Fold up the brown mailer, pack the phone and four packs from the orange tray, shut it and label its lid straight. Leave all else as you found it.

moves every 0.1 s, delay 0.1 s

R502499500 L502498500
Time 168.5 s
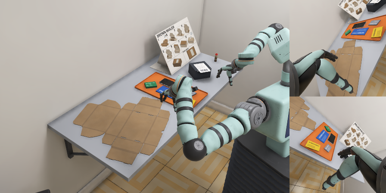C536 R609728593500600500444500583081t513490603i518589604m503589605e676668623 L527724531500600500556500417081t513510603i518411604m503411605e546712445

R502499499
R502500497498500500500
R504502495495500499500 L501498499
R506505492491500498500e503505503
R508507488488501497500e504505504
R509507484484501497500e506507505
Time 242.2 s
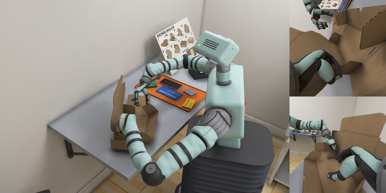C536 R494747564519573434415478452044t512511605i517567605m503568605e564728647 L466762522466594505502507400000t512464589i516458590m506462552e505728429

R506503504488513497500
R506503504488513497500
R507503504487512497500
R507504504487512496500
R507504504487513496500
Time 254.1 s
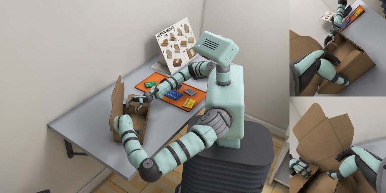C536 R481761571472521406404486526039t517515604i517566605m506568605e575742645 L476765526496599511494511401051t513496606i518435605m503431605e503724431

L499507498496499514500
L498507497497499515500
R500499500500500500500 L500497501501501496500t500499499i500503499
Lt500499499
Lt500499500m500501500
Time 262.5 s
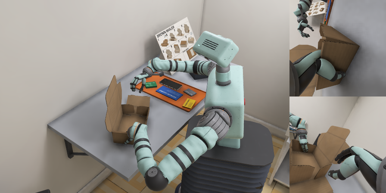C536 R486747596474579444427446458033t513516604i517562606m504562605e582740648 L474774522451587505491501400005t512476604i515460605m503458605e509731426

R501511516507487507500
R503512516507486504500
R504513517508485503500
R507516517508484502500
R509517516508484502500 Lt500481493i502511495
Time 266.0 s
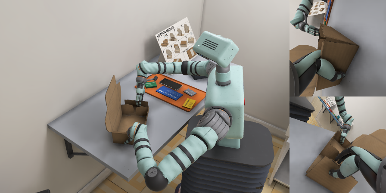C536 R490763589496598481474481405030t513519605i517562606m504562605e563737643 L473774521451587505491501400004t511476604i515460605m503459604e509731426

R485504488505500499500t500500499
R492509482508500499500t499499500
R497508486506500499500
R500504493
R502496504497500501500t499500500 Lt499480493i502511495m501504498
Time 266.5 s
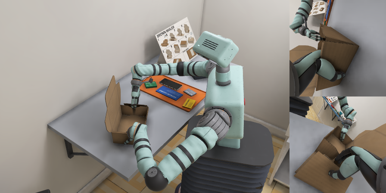C536 R484766584498599489474489404033t514517604i517562606m504562605e555736639 L473774521451587505491501400004t511476605i515460605m503459604e509731426

R504487515491500503500
R510487523487500504500t499500500
R517492527486500503500
R517500531489500502500
R513507534493500502500
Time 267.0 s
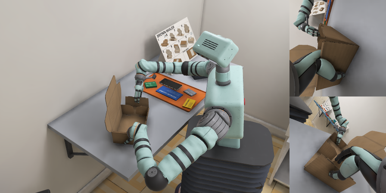C536 R489762594493595471475470408033t512516604i517562606m504562605e564738643 L473774521451587505491501400004t510476604i514459605m504458605e509731426

R507507525
R503503510499500500500
hold
hold
hold
hold
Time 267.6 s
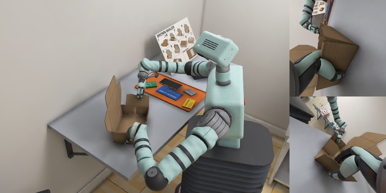C536 R492765602492594467475466409033t512516604i517562606m504562605e570739645 L473774521451587505491501400004t510476604i514459605m504458605e509731426

hold
hold
R501498499
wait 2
R498499500500499500500i500498500m500499500
R495499499t500506500i500492500m500493500
R494499499500498500500t500511500i500487500m500488500
R495499499t500511500i500488500m500488500
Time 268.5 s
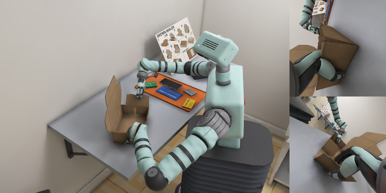C536 R491764602492594466476466409029t512518604i517559606m504560605e569739644 L473774521451587505491501400004t510476604i514459605m504458605e509731426

Rt500509501m500495500
Rt500503500m500496499
Rt500504500i500496500m500495500
R500499500t500506500i500494500
Rm500495500
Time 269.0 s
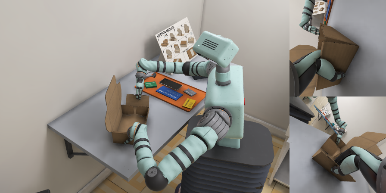C536 R490765602493594466478466409006t512529605i517547606m504548605e567739644 L473774521451587505491501400004t510476604i514459605m504458605e509731426

Rm500495500
Rt501510496i500492497m500497498
Rt502521491i499487494m500494496
R501498499t504528485i498483491m501492494
R500493494507500499500t504526486
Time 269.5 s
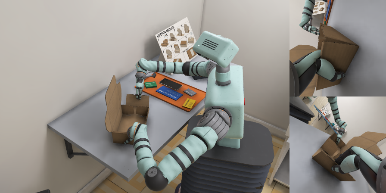C536 R489765602493594466478466409000t513532605i518542606m503544605e567739644 L473774521451587505491501400004t510476604i514459605m504458605e509731426

R499487489514500497500t504527486i497482491m500491495
R498483485517500496500t503526487
R498482484517500496500m500491496 Li502513494m500504498
R499482485514500497500
R499481486511500498500
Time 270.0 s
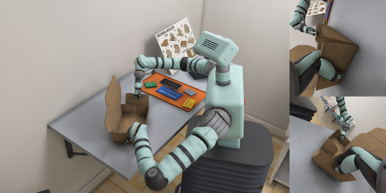C536 R489759597498599489476489403000t512533604i518542605m502544605e561730645 L473774521451587505491501400004t510475604i515459605m504458605e509731426

R499481484508500498500
R498481481506500498500
R497482477505499499500
R497483473505499499500
R497487469506500499500
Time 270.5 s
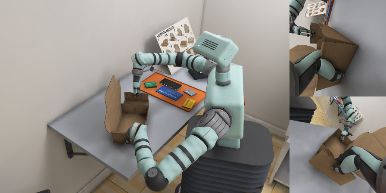C536 R487750588502600505477506403000t512533604i518542605m504544605e551721642 L473774521451587506491502400004t510475604i516459605m504458605e509731425

R497491471505500499500t504520491i498486493m500493496
R500497491t501507498i499495498m500498499 Lt500481493i500512494
R503503512497500501500t500499500i500501500m500501500
R504507523494500501500i500501500m500501500e517515510
R504509524493500501500t500498500i500501500m500502500 Li498510496
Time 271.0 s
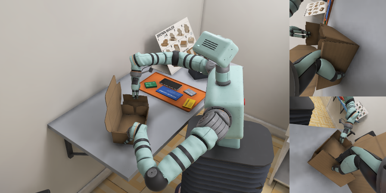C536 R486747581503599511477512403000t512532604i518544606m504546606e546718639 L473774521450587505491501400004t511475604i519459605m504458605e509731426

R503509520493500502500t500498500i500502500m500502500
R502508513493500502500
R499506505490500502500t500493500i500509500m500507500
R496505498486500503500t501488500i500514500m500512500
R495505496485500503500t501482499i500518499m500516499
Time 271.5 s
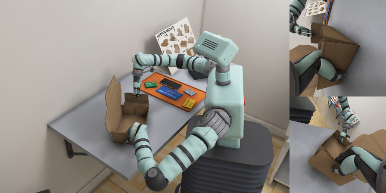C536 R487752589500600495477495403008t512528605i518548606m504549606e554726643 L473774522450586506492501400004t511476604i520460605m504458605e509731425

R496506496485500503500t501478499i500518500m500517500 Lt500480493
R499510499484500504500t501477498i500518500m500518500
R501515503483500504500t500482500i500518500m500518500
R502515505482500504500t500486499i500517499m500518500
R502513504484501504500t499492499i500513498m500514499
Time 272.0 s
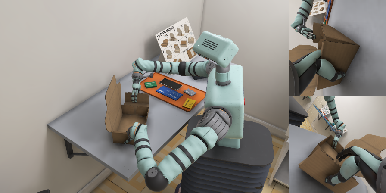C536 R485757588493594465478465409065t513498604i518576606m504576606e560739640 L473774522450586506491502400004t512476604i520460605m504458605e509731425

R501508502490501503500
Rt500498500m500503500
Lt501480493i496510495
hold
hold
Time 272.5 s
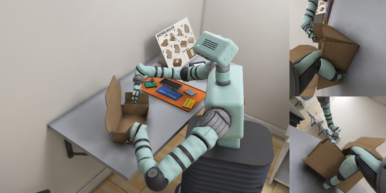C536 R485761589489586451479450416081t513489603i518589604m504590605e563745638 L473774522450586506491502400004t512476604i521460605m504458605e509731425

R501502498494500501500
R501504496487500503500
R501499494487500503500
R500493492489500503500
R500488489490500502500
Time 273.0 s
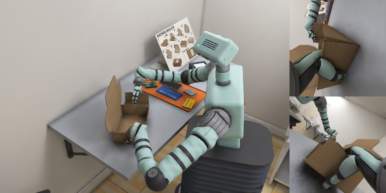C536 R485762587487578439481438424081t513490603i518589604m504589606e564750635 L473774522449586506491502400004t512477604i521461604m504459604e509731425

R499485486490500502500 Lt501479493i495511494
R499485485491500502500
R499487485492500502500
R499489484495500501500 L501502500499500500500t503480493i498511495
R499491482i499493502m500497500
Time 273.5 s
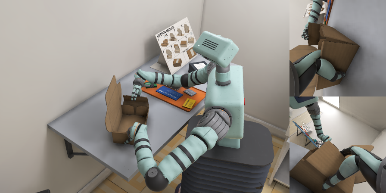C536 R484755580484566426484425436081t513488603i518589604m504589606e564754630 L473774521450586505491501400004t511476604i517460605m504458605e509731425

R498495481i499487502m500492500
R498499483i500485501m500489500 Li496512494
R500502491501500500500m500489500
R501505498504500499500i500498500m500496500
R501506500508500498500i500499500m500495500
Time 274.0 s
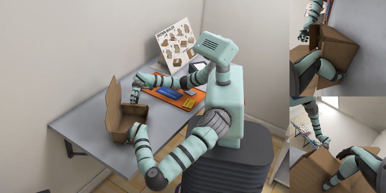C536 R483753572484565426484424437076t512488603i518574606m504578606e562755627 L473774521450586505491501400004t512476604i518460605m504458604e509731426

R501504499511500498500t500505502i500498500m500499500
R500504497515500497500t500509503i500495500m500498500
R500504497517500496500
R500504496517500496500t500508502i500495500m500498500
R499505495518500496500t500506502i500495500m500497500
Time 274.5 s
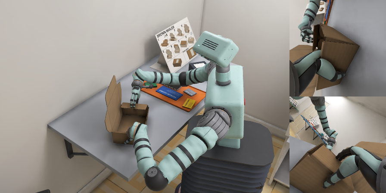C536 R483757571488582443480442421067t512493604i518571606m504575606e559749632 L473774521450587505491501400004t512476604i517460605m504458605e509731426

R499506495518500496500t500506501m500497499
R500507495517500496500i500496499m500497499
R500509496517500496500t500505501
R500510498518500497500t501505500i500497499m500498500
R501509499515500500500i500498500
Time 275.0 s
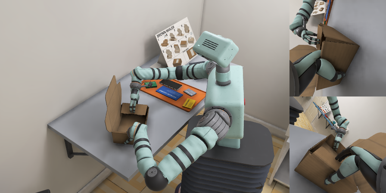C536 R483762570495596474477474406057t512499606i518566605m504571605e552740634 L473774521450587505491501400004t512476604i517460605m504458605e509731426

R501508501513500504500t500503500i500498500m500498500
R501507502511501508500i500497500m500498500
R501506502509501511500t500502500m500498500
R500506502507501513500t500502500
R499507503506501514500t500502500m500499500
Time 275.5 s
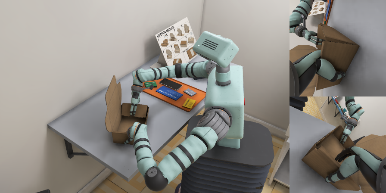C536 R483767571486599498477494403050t513503606i518563605m504568605e551738635 L473774521450587505491501400004t512476604i517460605m504458605e509731426

R499506503505500515500t500502500i500498500m500498500
R499505503503500515500i500497500
R500505503502500515500
R500505503502500515500m500499500
R500504502501500510500t501501500
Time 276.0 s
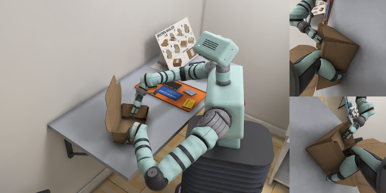C536 R481770573459591506478496403046t513506606i518562605m504566605e559744636 L473774521450587505491501400004t512476604i517460605m504458605e509731426

R501504502i499497500
R500505502t500502500i499496500m500499500
R500506502501501500500t500503500i500495500
R500505502t500505499i500493499m500498500
R500504502t500505500i500492499m500497500
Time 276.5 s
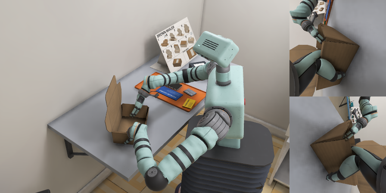C536 R481772574451587506478495403043t513507606i517562605m504565605e563747636 L473774521450587505491501400004t512476604i517460605m504458605e509731426

Rt500507499i500490498m500495499
R501501502t500509498i500487497m500492499
R501499502t500511498i500485497m500491499
Rt500509498i500483496m500492499
Rt500508499i500482496m500492499
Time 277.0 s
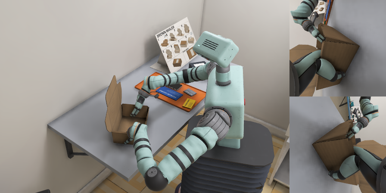C536 R481773574451587507478495403024t513520604i518556605m504556604e564748636 L473774521450587505491501400004t512476604i517459605m504458605e509731426

Rt500509498i499482495m500492499
Rt500512497i499482494m500493498
R500498502t501514496i498481493m500492498
Rt501515496
Rt502516496i499482493m500493498
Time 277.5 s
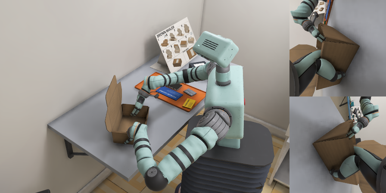C536 R481773575451587507478495403015t513522603i518549605m504550604e564748636 L473774522450587505491501400004t512475604i517459605m504458605e509731426

Rt502516496i501482493
Rt503519494i500480492m500492497
Rt502521494i497480492m500491497
Rt502522493i497480491m500491497
Rt503524492i497479491m501491497
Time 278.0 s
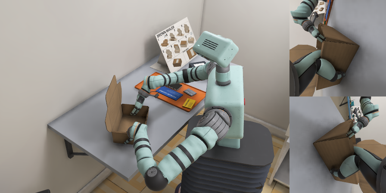C536 R481773575451587507478496403009t513524603i518544605m503546604e564747636 L473774522450587505491501400004t512475604i517459605m504458605e509731426

Rt503525491i497480490m501491496
R501499500t503525490i497480489
R501500500t503526489i497480488
Rt504526489i497480489
R501498500t504527488i497479488m501491495
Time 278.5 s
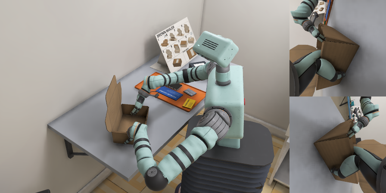C536 R481773575451587507477496403004t512526603i518541605m503543604e564747636 L473774522450587505491501400004t512476604i517459605m504458605e509731426

Lt504480494m500505498
Rt504528487i497477486m501490494
hold
Rt505529486i497476485
R501499499t504527488i497478486 Lt504480493m501506497
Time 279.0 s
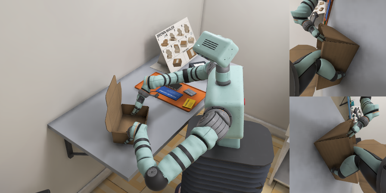C536 R481773576451587507477496403003t512526603i518541605m506543604e564747636 L473774522450587505491501400004t512476604i517459605m503458605e509731426

R501502501t503520493i498482490m498493496
R501505502t503515496i498485493m498495497
R501507502t503511497i498488494m498496497
R501510501t503508498i499489495m500496498
R501511501t502509498i498493497m500498500
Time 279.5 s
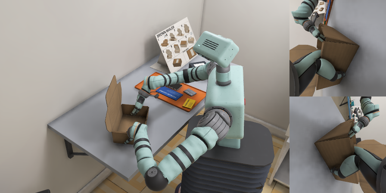C536 R481774575451587507478495403004t512525604i519541605m504543604e564748636 L473774522450587505491501400004t512475604i517459605m503458605e509731426

R501511501t502508498i496495498m500499500
R500512502t502508498i496496498
R500513502t503507499
R500513501t503506499i500496498
R499514501m501500500
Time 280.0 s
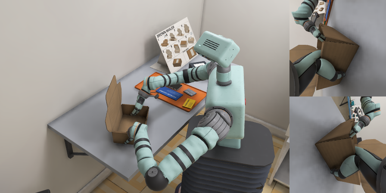C536 R481775575453588507477496403005t510523604i517540605m503543604e564748636 L474774521450587505491501400004t512475604i517459605m503458605e508731426

Ri500497499
R500515501
Rt503506499
hold
Rm499500500
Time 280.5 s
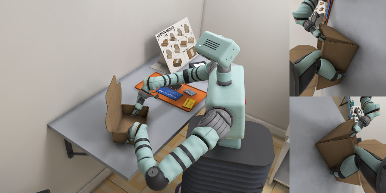C536 R481775575452588507477495403006t510522604i517539604m504543604e563748636 L474774521450587505491500400004t512475604i517459605m503458605e508731426

hold
hold
hold
hold
R500516501
R500517501
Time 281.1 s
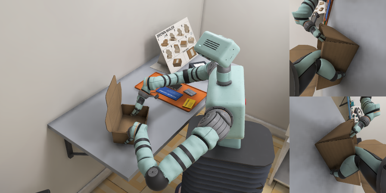C536 R481775575452588507478495403006t511522604i517539604m503543604e563748636 L474774521450587505491501400004t512475604i517459605m503458605e508731426

hold
hold
R500509501t503512497i500496498m500499499 Lt504479492i499515492
R500502502t504520494i500491496m501496498 L500500500t504478492m501507496
R501497503t504521493i499489495 L500497501i499515493
R504493504500501502500t504521493i500486493m500495498 L501493504500502501500i499514493m500506496
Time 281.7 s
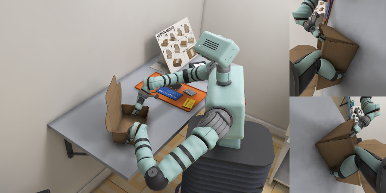C536 R481775575453588507478496403005t511523604i516540604m503542603e563748636 L473774522450587505491500400004t512475604i517459605m504458605e508731426

R509492508500504502500i501485493m500494498 L503491509500504501500m499505497
R514493512500506502500 L504493514500505500500
R517496514500506501500e519502507 L504496517500506500500i498516492m501507496
R516499515500506500500 L504498517500507500500
R512499513500506500500 L503499515500506500500
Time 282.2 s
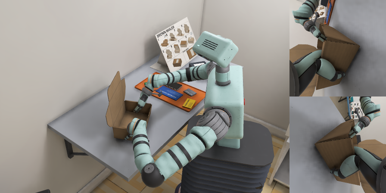C536 R486772580452587511470495405004t511524604i517539605m504541604e570747640 L474772527450586509484500401004t512475604i518459605m503458605e505730430

R508499509500504500500 L502499511500504500500i499515492m500506497
R505499504500502500500 L502499505
hold
Li499514493
hold
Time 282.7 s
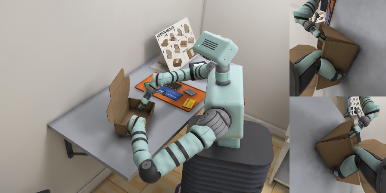C536 R490772584453587513464495407004t511524604i517539605m504541604e575747642 L475772533451586512477500403004t512475604i518459605m504458605e503730434

hold
Li498516492
hold
L502499499
hold
Li499515493
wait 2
B500502496
